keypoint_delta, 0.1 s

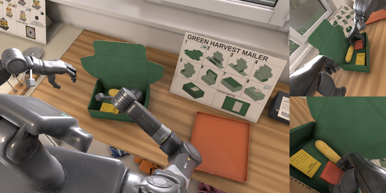R -94 907 570, 0 100 -2, 16 2 99, 50, tips 15 12 124, 21 77 125, 4 77 125, -13 77 122, -27 88 110. L -353 777 605, 8 100 4, -87 9 -48, 50, tips 15 -14 124, 21 -80 126, 4 -79 125, -13 -80 121, -28 -82 110. Base. Camera 1728, -2 83 56, 100 3 0

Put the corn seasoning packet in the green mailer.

R502526502499499508495501479t501522497i500489499m500494499r500497500l500501500 L500500499497500499505499503t500500500m500500500l500500500 B500500500
